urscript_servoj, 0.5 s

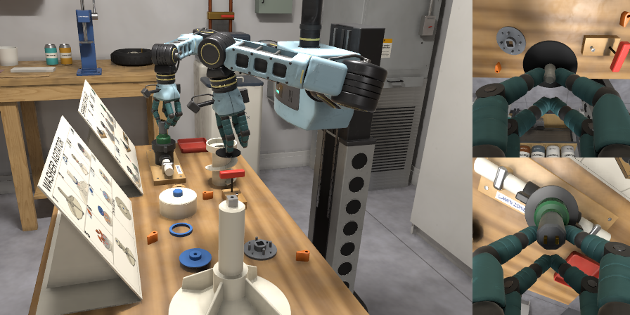R joints 102 37 -98 99 -80 88 -60, 477 -129 154, -1 0 -100, 51 -86 -1, 21, tips 19 -18 130, 19 19 130, -19 4 131, -19 -6 130. L joints 126 72 -111 112 -67 108 -49, 372 319 230, -21 0 -98, 0 -100 0, 6, tips 19 9 130, 19 -13 130, -19 -7 130, -19 4 130. Torso joints 629. Base. Camera 636 1230 568, -26 -89 -37, -96 27 2
servoj([1.7790, 0.6542, -1.7107, 1.7193, -1.4044, 1.5318, -1.0534]) # right
rq_move(208) # right
set_thumb([0.019, -0.018, 0.130]) # right
set_index([0.019, 0.019, 0.130]) # right
set_middle([-0.019, 0.004, 0.131]) # right
set_ring([-0.019, -0.006, 0.130]) # right
servoj([2.2029, 1.2491, -1.9369, 1.9545, -1.1687, 1.8767, -0.8497]) # left
rq_move(242) # left
set_thumb([0.019, 0.009, 0.130]) # left
set_index([0.019, -0.013, 0.130]) # left
set_middle([-0.019, -0.007, 0.130]) # left
set_ring([-0.019, 0.004, 0.130]) # left
set_torso([0.629])
set_base([0.000, 0.000, 0.0000])

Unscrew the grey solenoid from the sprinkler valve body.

servoj([1.7665, 0.6559, -1.6932, 1.7023, -1.4118, 1.5454, -1.3312]) # right
rq_move(241) # right
set_thumb([0.019, 0.006, 0.119]) # right
set_index([0.021, -0.019, 0.106]) # right
set_middle([-0.019, -0.031, 0.103]) # right
set_ring([-0.019, 0.028, 0.104]) # right
rq_move(255) # left
set_thumb([0.019, -0.003, 0.125]) # left
set_index([0.019, 0.008, 0.120]) # left
set_middle([-0.019, 0.013, 0.119]) # left
set_ring([-0.019, -0.016, 0.118]) # left
